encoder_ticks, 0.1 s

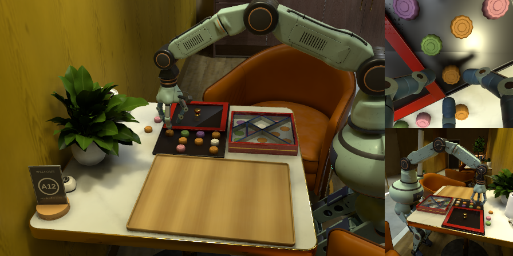R joints -1 52 61 1 58 -38, 619 10 813, -2 1 -100, 78 63 -1, 39, tips 0 -28 146, 24 14 147, -24 14 147. Torso joints 230. Base. Camera 153 1219 1538, 26 -82 -50, -96 -29 -2
2040,2635,2747,2054,2710,1612,39,0,-28,146,24,14,147,-24,14,147,230,0,0,2048

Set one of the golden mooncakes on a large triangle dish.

2039,2663,2726,2052,2696,1597,39,0,-27,147,24,14,147,-24,14,147,230,0,0,2048
